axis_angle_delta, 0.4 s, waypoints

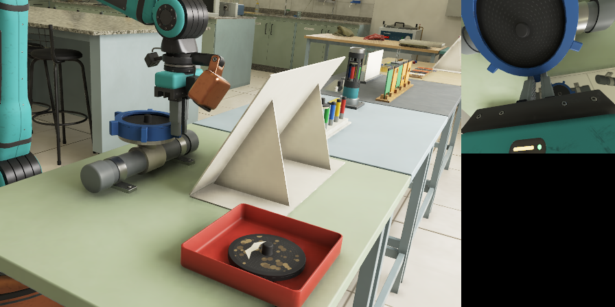R 671 -43 114, 2 0 -100, -2 100 0, 11. Camera 1183 -812 386, -43 84 -33, 88 47 7

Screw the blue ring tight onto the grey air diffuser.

position: -3.8 -7.2 -0.1; rotation: 0.00 0.00 -1.00 61.3; gripper: 0.0
